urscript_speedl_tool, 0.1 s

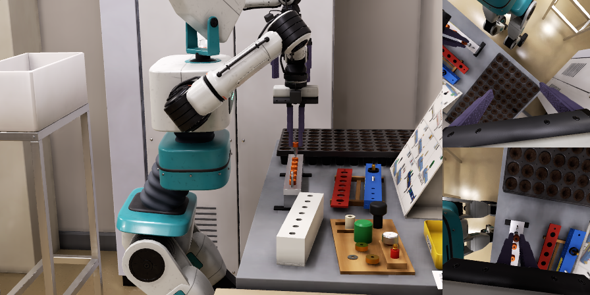R 206 504 1967, 0 100 0, 99 0 -13, 16. L 218 354 2244, 0 100 0, -65 0 76, 128. Base. Camera 615, -1 25 97, 100 3 0

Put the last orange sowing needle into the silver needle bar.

speedl(in_tool([-0.002, -0.003, 0.097, 0.00, 0.00, 0.00]), a=5) # right
rq_move(254) # right
speedl(in_tool([0.000, 0.000, 0.000, 0.00, 0.00, 0.00]), a=5) # left
rq_move(0) # left
set_base([0.000, 0.000, 0.00])
